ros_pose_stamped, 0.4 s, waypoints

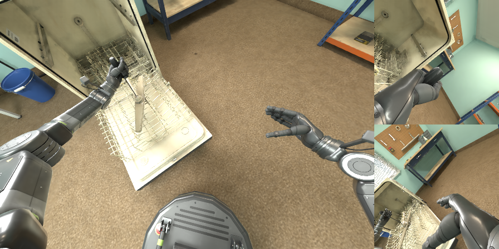R 561 -191 375, 11 97 -24, 98 -14 -15, 96, tips 15 -12 123, 21 106 124, 4 106 125, -13 107 122, -28 104 102. L 772 422 406, 55 -83 6, -83 -55 -9, 0, tips 37 -76 93, 20 -41 68, 6 -37 66, -11 -39 63, -28 -32 56. Camera 327 18 801, 39 17 -91, 18 -98 -11
right_pose: {position: {x: 0.5609, y: -0.1912, z: 0.3754}, orientation: {x: -0.624, y: -0.478, z: -0.427, w: 0.447}}
right_gripper: {position: 0.0960}
right_thumb: {thumb_x: 0.0150, thumb_y: -0.0120, thumb_z: 0.1231}
right_index: {index_x: 0.0211, index_y: 0.1057, index_z: 0.1242}
right_middle: {middle_x: 0.0040, middle_y: 0.1062, middle_z: 0.1253}
right_ring: {ring_x: -0.0125, ring_y: 0.1067, ring_z: 0.1216}
right_little: {little_x: -0.0281, little_y: 0.1044, little_z: 0.1022}
left_pose: {position: {x: 0.7718, y: 0.4216, z: 0.4056}, orientation: {x: 0.589, y: -0.351, z: 0.656, w: 0.315}}
left_gripper: {position: 0.0000}
left_thumb: {thumb_x: 0.0366, thumb_y: -0.0765, thumb_z: 0.0933}
left_index: {index_x: 0.0204, index_y: -0.0407, index_z: 0.0678}
left_middle: {middle_x: 0.0060, middle_y: -0.0373, middle_z: 0.0656}
left_ring: {ring_x: -0.0112, ring_y: -0.0390, ring_z: 0.0627}
left_little: {little_x: -0.0278, little_y: -0.0324, little_z: 0.0562}

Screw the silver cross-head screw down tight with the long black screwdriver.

right_pose: {position: {x: 0.5613, y: -0.1910, z: 0.3746}, orientation: {x: -0.624, y: -0.478, z: -0.427, w: 0.448}}
right_thumb: {thumb_x: 0.0149, thumb_y: -0.0119, thumb_z: 0.1231}
right_index: {index_x: 0.0211, index_y: 0.1056, index_z: 0.1243}
right_middle: {middle_x: 0.0039, middle_y: 0.1062, middle_z: 0.1253}
right_ring: {ring_x: -0.0126, ring_y: 0.1067, ring_z: 0.1216}
right_little: {little_x: -0.0282, little_y: 0.1043, little_z: 0.1022}
left_pose: {position: {x: 0.7558, y: 0.4149, z: 0.4016}, orientation: {x: 0.544, y: -0.418, z: 0.610, w: 0.395}}
left_thumb: {thumb_x: 0.0330, thumb_y: -0.0826, thumb_z: 0.0872}
left_index: {index_x: 0.0205, index_y: -0.0408, index_z: 0.0608}
left_middle: {middle_x: 0.0050, middle_y: -0.0412, middle_z: 0.0646}
left_ring: {ring_x: -0.0080, ring_y: -0.0380, ring_z: 0.0568}
left_little: {little_x: -0.0280, little_y: -0.0325, little_z: 0.0558}
